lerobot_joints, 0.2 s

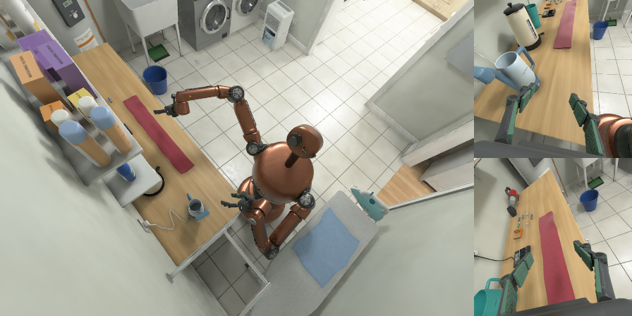R joints 55 131 -53 84 -98 65 -97, 429 -855 1094, 21 -72 -66, -95 0 -30, 97. L joints 76 24 -16 118 -108 103 167, 473 -86 1057, 27 -67 -69, -93 0 -37, 83. Torso joints 243. Camera 778 101 2450, -35 -24 -91, -75 65 11
{"right_j1.pos": 54.7, "right_j2.pos": 131.2, "right_j3.pos": -52.6, "right_j4.pos": 83.5, "right_j5.pos": -97.6, "right_j6.pos": 65.0, "right_j7.pos": -96.7, "right_grip.pos": 70, "left_j1.pos": 76.5, "left_j2.pos": 23.9, "left_j3.pos": -15.5, "left_j4.pos": 118.4, "left_j5.pos": -108.2, "left_j6.pos": 103.5, "left_j7.pos": 166.6, "left_grip.pos": 60, "t1.pos": 243.3}

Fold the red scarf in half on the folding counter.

{"right_j1.pos": 55.3, "right_j2.pos": 132.4, "right_j3.pos": -52.3, "right_j4.pos": 84.5, "right_j5.pos": -96.1, "right_j6.pos": 66.1, "right_j7.pos": -97.0, "right_grip.pos": 70, "left_j1.pos": 76.5, "left_j2.pos": 23.9, "left_j3.pos": -15.6, "left_j4.pos": 118.4, "left_j5.pos": -108.2, "left_j6.pos": 103.5, "left_j7.pos": 166.6, "left_grip.pos": 60, "t1.pos": 243.2}
